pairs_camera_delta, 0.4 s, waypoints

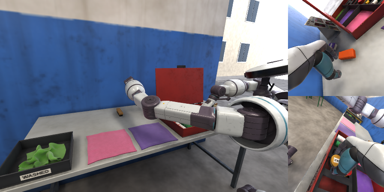R 481 187 1078, -2 96 28, -92 9 -37, 50, tips 21 21 153, 30 91 155, 6 92 155. L -36 72 1329, -12 87 48, -91 9 -40, 50, tips 21 -23 153, 30 -93 155, 6 -93 155. Base. Camera 1361, 2 -96 -28

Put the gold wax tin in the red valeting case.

R: position x=-1 y=+3 z=+1 rotation rx=+0.4 ry=+0.2 rz=-0.7 grip=-15 thumb thumb_x=+1 thumb_y=+15 thumb_z=-2 index index_x=-1 index_y=-9 index_z=-2 middle middle_x=+0 middle_y=-5 middle_z=-1 | L: position x=+0 y=+0 z=+0 grip=+1 thumb thumb_x=+1 thumb_y=+0 thumb_z=+0 index index_x=+0 index_y=+0 index_z=+0 middle middle_x=+0 middle_y=+0 middle_z=+0 | base forward=+0 left=+0 turn_left=+0.0
